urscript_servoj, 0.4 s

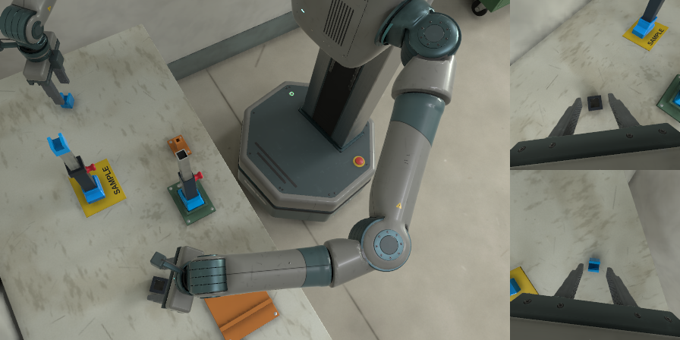R joints 88 45 -96 77 -90 82 -106, 700 -377 827, 0 0 -100, -68 -73 0, 55. L joints 71 36 -71 73 83 -63 -19, 799 201 812, 31 -39 -86, -78 -62 0, 64. Torso joints 630. Base. Camera 792 447 1914, -29 -27 -92, -76 65 6
servoj([1.5419, 0.7938, -1.6800, 1.3418, -1.5652, 1.4392, -1.8439]) # right
rq_move(144) # right
servoj([1.2340, 0.6283, -1.2393, 1.2751, 1.4419, -1.1072, -0.3394]) # left
rq_move(128) # left
set_torso([0.630])
set_base([0.000, 0.000, 0.0000])

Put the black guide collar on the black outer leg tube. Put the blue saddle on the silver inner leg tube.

servoj([1.5032, 0.7783, -1.6850, 1.3171, -1.5812, 1.4022, -1.8503]) # right
servoj([1.2121, 0.6230, -1.2378, 1.2507, 1.4395, -1.0880, -0.3648]) # left
